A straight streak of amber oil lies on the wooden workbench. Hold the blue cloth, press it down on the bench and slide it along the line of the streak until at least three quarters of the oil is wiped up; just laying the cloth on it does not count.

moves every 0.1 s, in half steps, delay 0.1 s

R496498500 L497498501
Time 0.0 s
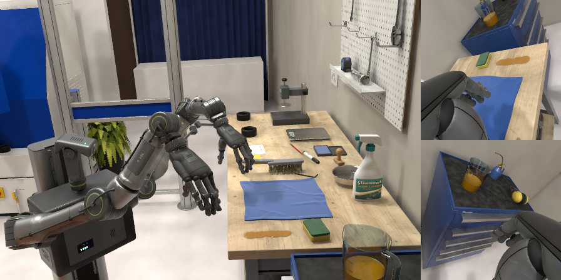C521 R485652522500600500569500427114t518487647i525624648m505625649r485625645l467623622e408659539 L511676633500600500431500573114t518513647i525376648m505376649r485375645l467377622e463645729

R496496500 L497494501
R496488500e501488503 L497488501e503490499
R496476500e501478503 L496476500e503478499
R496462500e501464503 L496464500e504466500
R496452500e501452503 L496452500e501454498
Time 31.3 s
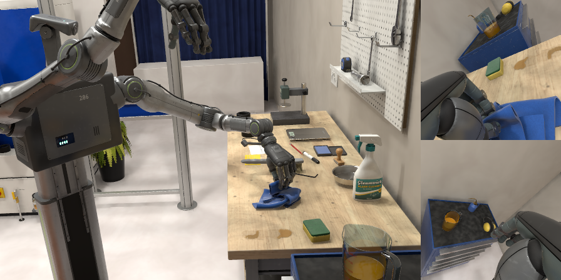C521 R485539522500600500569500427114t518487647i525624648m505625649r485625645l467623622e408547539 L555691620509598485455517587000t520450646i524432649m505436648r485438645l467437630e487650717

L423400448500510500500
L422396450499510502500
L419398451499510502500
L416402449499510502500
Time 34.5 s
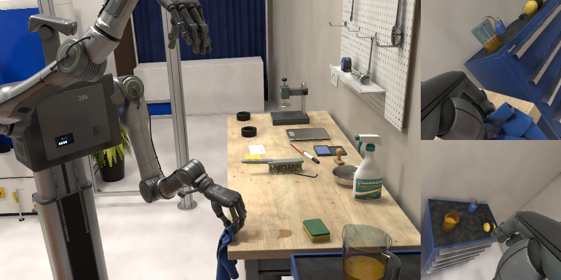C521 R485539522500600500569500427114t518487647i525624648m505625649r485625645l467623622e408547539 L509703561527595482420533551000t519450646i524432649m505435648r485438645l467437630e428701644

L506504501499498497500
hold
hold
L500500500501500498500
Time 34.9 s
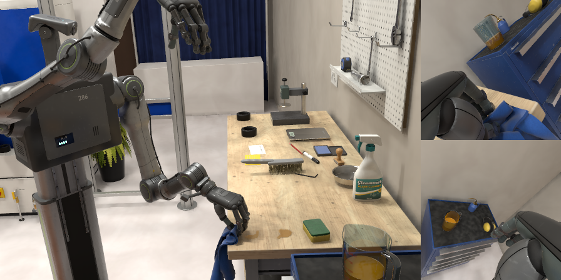C521 R485539522500600500569500427114t518487647i525624648m505625649r485625645l467623622e408547539 L511705561529594482420534549000t519450646i524432649m505435648r485438645l467437630e428701645

hold
hold
L497498501
hold
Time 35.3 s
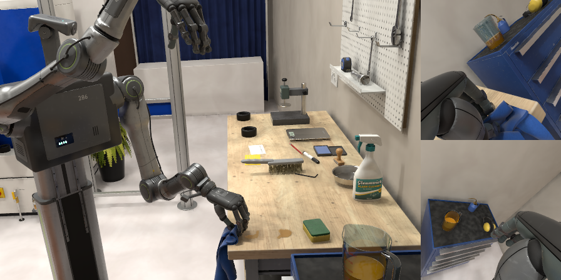C521 R485539522500600500569500427114t518487647i525624648m505625649r485625645l467623622e408547539 L511705561529594482420534549000t519450646i524432649m505435648r485438645l467437630e428701645

hold
hold
hold
hold
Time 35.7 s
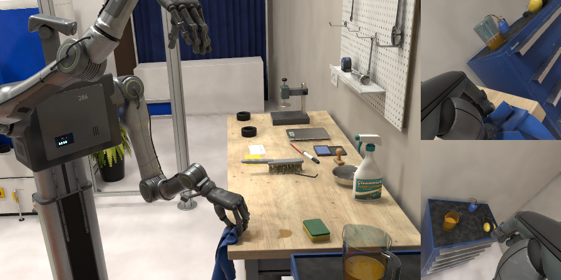C521 R485539522500600500569500427114t518487647i525624648m505625649r485625645l467623622e408547539 L511705561529594482420534549000t519450646i524432649m505435648r485438645l467437630e428701645

hold
hold
hold
hold
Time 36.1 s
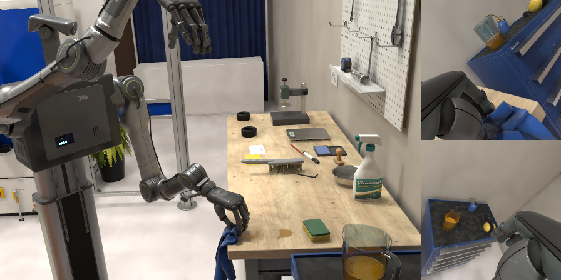C521 R485539522500600500569500427114t518487647i525624648m505625649r485625645l467623622e408547539 L511705561529594482420534549000t519450646i524432649m505435648r485438645l467437630e428701645

hold
L500500500
L509506500500496500500
L520512500500492500500
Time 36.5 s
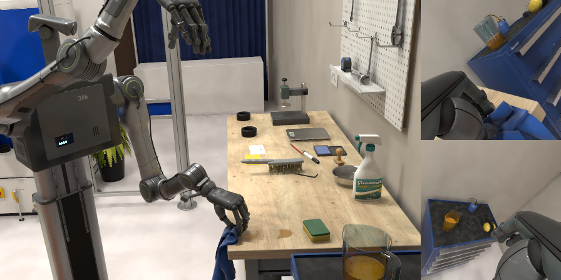C521 R485539522500600500569500427114t518487647i525624648m505625649r485625645l467623622e408547539 L511705561529594482420534549000t519450646i524432649m505435648r485438645l467437630e428701645

L535512501500488500500
L548510501501486498500
L557508501501484498500
L559510501501484498500
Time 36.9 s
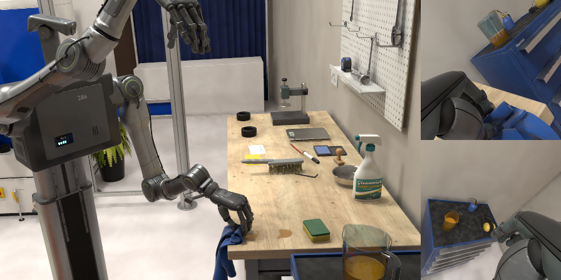C521 R484539522500600500569500427114t518487647i525624648m505625649r485625645l467623622e408547539 L516706561530594484417534545000t519450646i524432649m505435648r485438645l467437630e432701644

L561510502500482500500
L561510502501482498500
L561510502501482498500
L561510502503482499500
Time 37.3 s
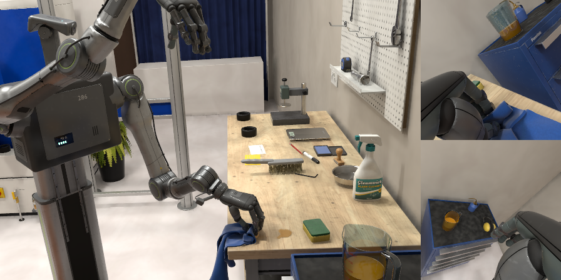C521 R485539522500600500569500427114t518487647i525624648m505625649r485625645l467623622e408547539 L526706561532594486414535537000t518449646i524432649m505435648r485438645l467437630e440698643

L561510502503484499500
L561510502503486499500
L560510504
L560510504500494500500
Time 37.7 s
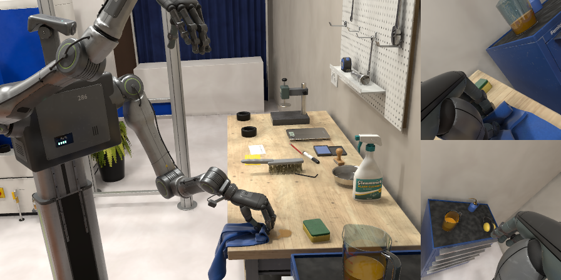C521 R484539522500600500569500427114t518487647i525624648m505625649r485625645l467623622e408547539 L536706561533594490411535529000t518449646i524432649m505434648r485438645l467437630e448695641

L562510505
L563510503
L563510503
L560510504
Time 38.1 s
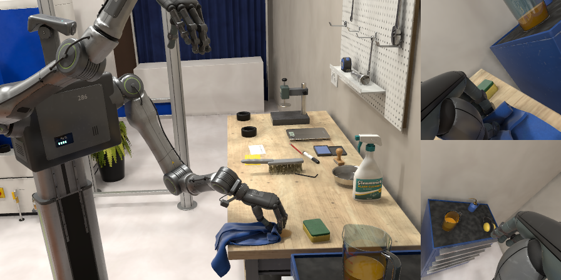C521 R484539522500600500569500427114t518487647i525624648m505625649r485625645l467623622e408547539 L547706561533594490410535527000t518449646i524432649m505434648r485438645l467437630e459690641

L560510504
L559510506
L555512515
L544510528
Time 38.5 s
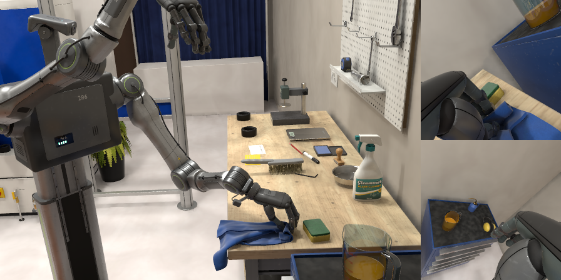C521 R484539522500600500569500427114t518487647i525624648m505625649r485625645l467623622e408547539 L556706561533594490410535527000t518449646i524432649m505434648r485438645l467437630e464687641

L526510543
L511512556
L497512563
L491512566
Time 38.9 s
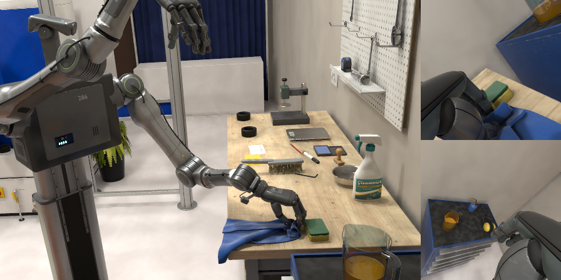C521 R485539522500600500569500427114t518487647i525624648m505625649r485625645l467623622e408547539 L562706566533594490410535527000t518449646i525432649m505434648r485438645l467437630e468685646

L489512566
L488512563
L489512557i499518494
L490512549
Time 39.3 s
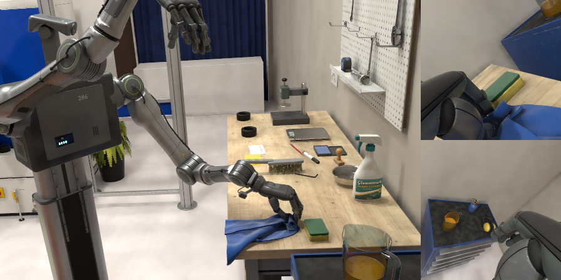C521 R485539522500600500569500427114t518487647i525624648m505625649r485625645l467623622e408547539 L561706576534593490410536527000t518449646i525432649m505434648r485438645l467437630e468687655

L493512532
Lm500507497r500501500
hold
hold
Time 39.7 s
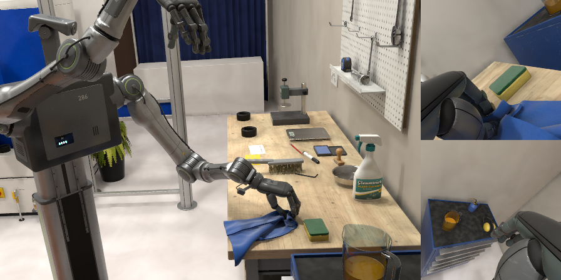C521 R485539522500600500569500427114t518487647i525624648m505625649r485625645l467623622e408547539 L560706582534593490410536527000t518449646i524432650m505434648r485439645l467437630e467688661

hold
hold
hold
L497492512504506502500
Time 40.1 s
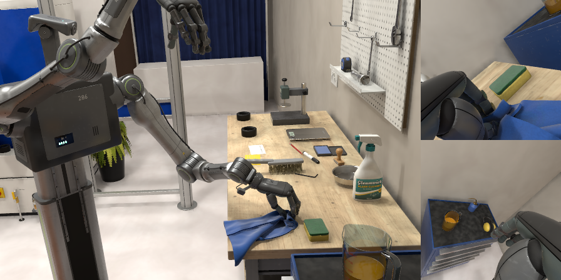C521 R485539522500600500569500427114t518487647i525624648m505625649r485625645l467623622e408547539 L560706582534593490410535527000t518449646i524432650m505434648r485439645l467437630e467688661

L496466518505512504500
L497430525505522504500t503479491
L499394530504530506500l500501500
L495374538506536507500
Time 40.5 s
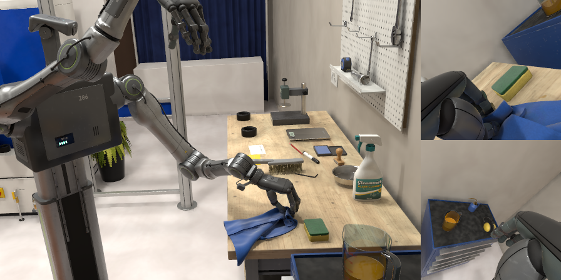C521 R485539522500600500569500427114t518487647i525624648m505625649r485625645l467623622e408547539 L560702584532594490411533532000t518449646i524432650m505435648r485439645l467437630e470686665

R491498500 L492368545506540507500
L495372553507542508500t502478490i499518493
L498378561507542508500
L501382569506542510500
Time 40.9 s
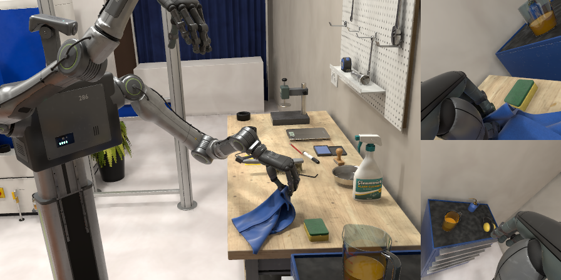C521 R485539522500600500569500427114t518487647i525624648m505625649r485625645l467623622e408547539 L559682591526596487419529551000t519449646i524432650m505435648r485439645l467438630e484672681

L501386578505542509500
L500386584505542509500
L498392588505542509500
L498420592506542510500r500501500
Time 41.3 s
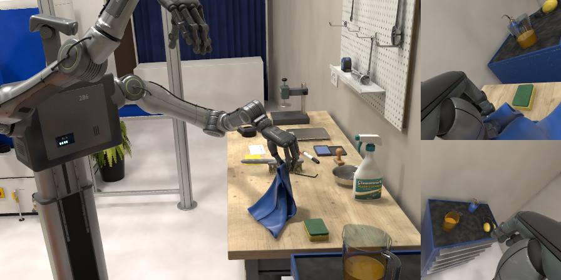C521 R485539522500600500569500427114t518487647i525624648m505625649r485625645l467623622e408547539 L560664603518597486433523570000t519449646i524432650m505436648r485439645l467438630e496648701

L499460595506538510500
L501518582504528506500
L500568564500518504500
L498606541499510502500
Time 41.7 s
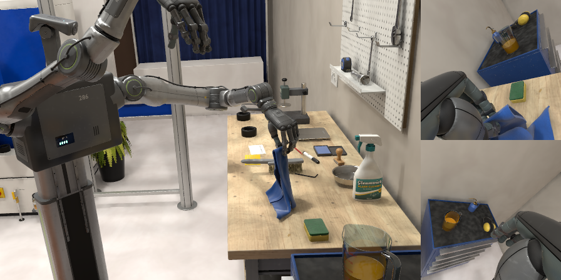C521 R485539522500600500569500427114t518487647i525624648m505625649r485625645l467623622e408547539 L560656618511598486449517584000t519449646i524432650m505436648r485440645l467438630e497627718

L495624524
R494500499 L493630510502502501500
L493628501
L495618497
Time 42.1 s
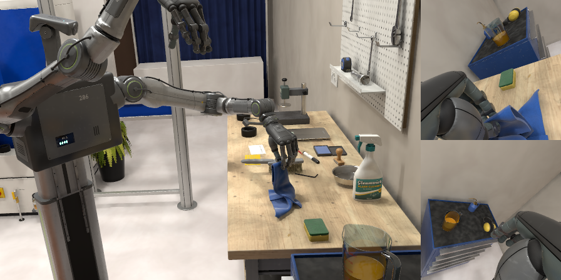C521 R485539522500600500569500427114t518487647i525624648m505625649r485625645l467623622e408547539 L560676624509599485453517586000t519449646i524432650m505436648r485440645l467438630e491637720

R494498499 L498606499
L500580500
L499558502
L499530502
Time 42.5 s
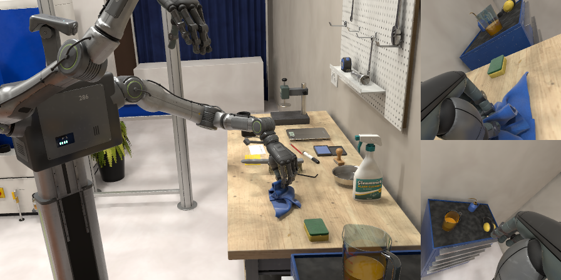C521 R485539522500600500569500427114t518487647i525624648m505625649r485625645l467623622e408547539 L560695623508599486453516587000t519449646i524432650m505436648r485440645l467438630e486651716

L497514501
hold
hold
hold
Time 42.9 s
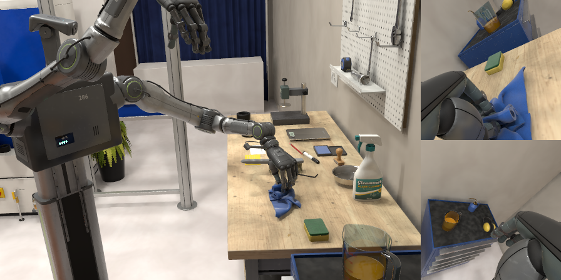C521 R485539522500600500569500427114t518487647i525624648m505625649r485625645l467623622e408547539 L560699623509599486453517587000t519449646i524432650m505436648r485440645l467438630e485654714

hold
L499500502t501483493i501514495m500502499r500496501l499496501
L499496502t500506501i501494500m500486502r499479502l497484503
L499486502t499533503i501479500m500473502r499466501l498466502
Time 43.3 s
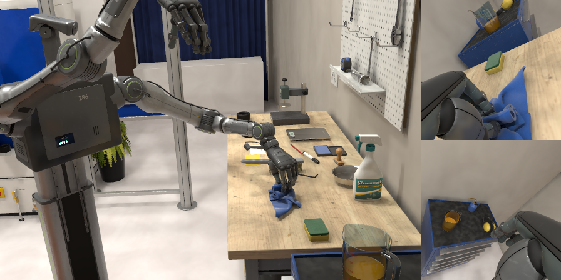C521 R485539522500600500569500427114t518487647i525624648m505625649r485625645l467623622e408547539 L560699623509599486453517587000t520449646i525431650m504435648r485438646l467435631e485653714

L500476500t499539503i500472500m500468502r500464499l500468500
L500458500t498543500i500474499m501474499r501479498l501479498
L498440504t499532497i500482499m500484499r501489498l503488497
L490420515t499522496i500492499m500493499r500495499l502493498
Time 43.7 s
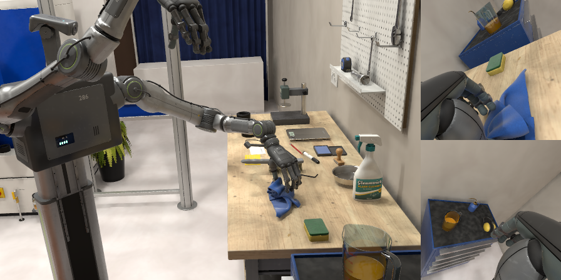C521 R485539522500600500569500427114t518487647i525624648m505625649r485625645l467623622e408547539 L561696623509599486453516587063t519485649i525404650m505403650r485401646l465401632e486652715

L482406529t499504499
L477400540t500492501
L474402545t500489502
L475416539t500493501
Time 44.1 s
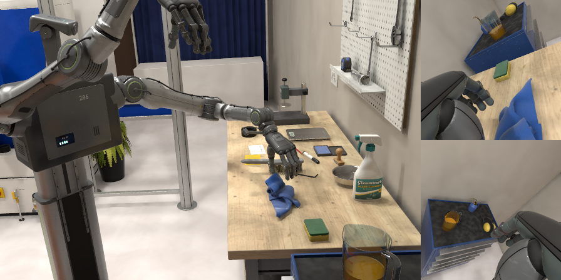C521 R485539522500600500569500427114t518487647i525624648m505625649r485625645l467623622e408547539 L559682627509599486453517587086t518500647i525396649m505396649r485396645l467394630e489639723

L477434534
L484460519
Lt500499500
hold
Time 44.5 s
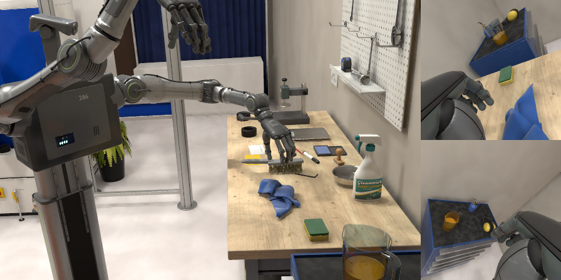C521 R485539522500600500569500427114t518487647i525624648m505625649r485625645l467623622e408547539 L556670633509599486453517587079t518493648i525396649m505396649r485396645l467394630e489621732

L496496500
hold
hold
hold
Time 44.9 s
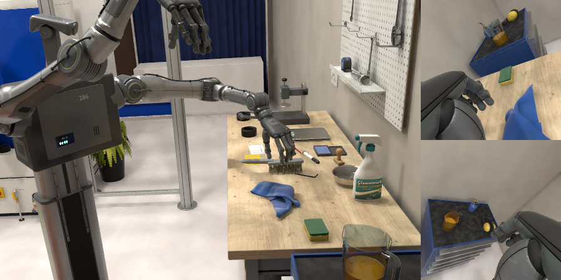C521 R485539522500600500569500427114t518487647i525624648m505625649r485625645l467623622e408547539 L556670633509599486453516587078t518492648i525396649m505396649r485396645l467394630e489620732

hold
hold
hold
hold
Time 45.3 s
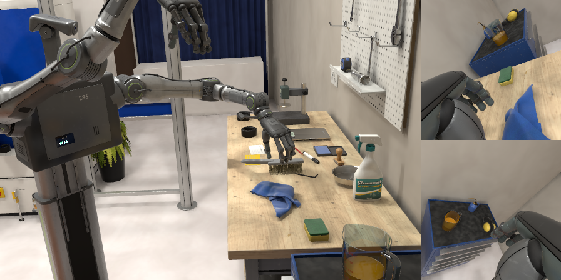C521 R485539522500600500569500427114t518487647i525624648m505625649r485625645l467623622e408547539 L555669633509599486453516587078t518492648i525396649m505396649r485396645l467394630e489620732

hold
hold
hold
hold
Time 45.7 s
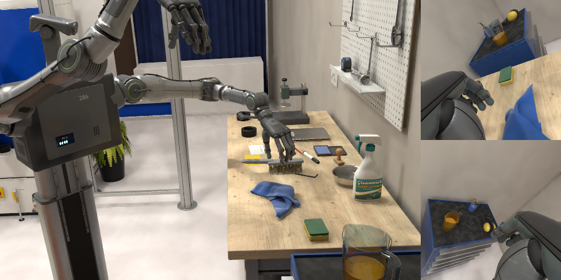C521 R485539522500600500569500427114t518487647i525624648m505625649r485625645l467623622e408547539 L555669633509599486453516587078t518492648i525396649m505396649r485396645l467394630e489620732

hold
hold
hold
hold
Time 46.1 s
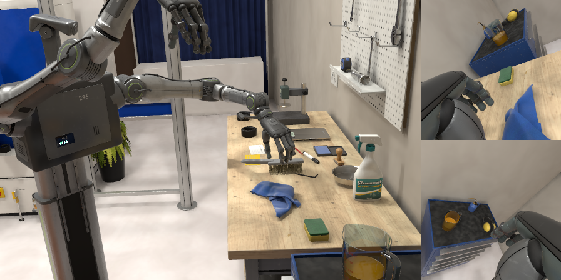C521 R485539522500600500569500427114t518487647i525624648m505625649r485625645l467623622e408547539 L555669633509599486453516587078t518492648i525396649m505396649r485396645l467394630e489620732

done
